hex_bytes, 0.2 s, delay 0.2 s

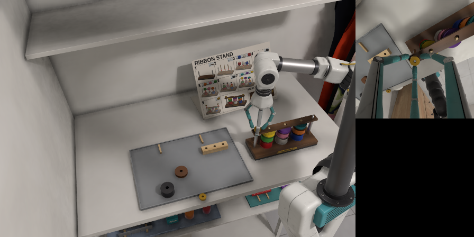R 273 988 926, 0 100 0, 72 0 -70, 36, tips 0 -25 200, 21 12 200, -21 12 200. Base. Camera 1133, -5 70 71, 100 7 0

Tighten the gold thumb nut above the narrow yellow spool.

8047FE7FF8017F92FFCA5800800800800800800800800800800800800
